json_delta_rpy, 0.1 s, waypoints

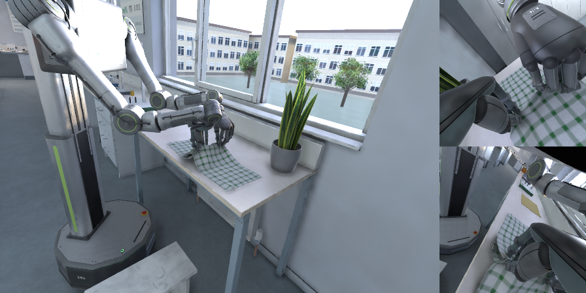R 589 -65 938, 5 5 -100, -57 82 1, 0, tips 19 46 148, 29 63 149, 5 63 150, -15 58 145, -32 59 130. L 690 32 939, -2 -3 -100, -64 77 -1, 0, tips 20 -45 149, 26 -62 150, 6 -60 150, -15 -57 145, -32 -60 129. Camera 738 -1000 1380, -4 91 -41, 99 8 9

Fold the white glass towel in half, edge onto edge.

{"right": {"position": {"x": 15.2, "y": -19.5, "z": 42.1}, "rotation": {"roll": 3.8, "pitch": -5.4, "yaw": -1.9}, "thumb": {"thumb_x": 4.0, "thumb_y": 39.4, "thumb_z": -20.2}, "index": {"index_x": -5.5, "index_y": -19.6, "index_z": -9.2}, "middle": {"middle_x": 1.2, "middle_y": -14.4, "middle_z": -7.4}, "ring": {"ring_x": 0.3, "ring_y": 0.0, "ring_z": 0.4}, "little": {"little_x": -0.7, "little_y": 0.2, "little_z": -0.1}}, "left": {"position": {"x": 14.7, "y": -17.4, "z": 42.4}, "rotation": {"roll": 0.0, "pitch": -0.3, "yaw": -0.1}, "thumb": {"thumb_x": 4.0, "thumb_y": -43.3, "thumb_z": -22.0}, "index": {"index_x": -3.6, "index_y": 25.9, "index_z": -12.3}, "middle": {"middle_x": -0.7, "middle_y": 12.9, "middle_z": -7.6}, "little": {"little_x": -0.8, "little_y": -0.9, "little_z": 0.9}}}
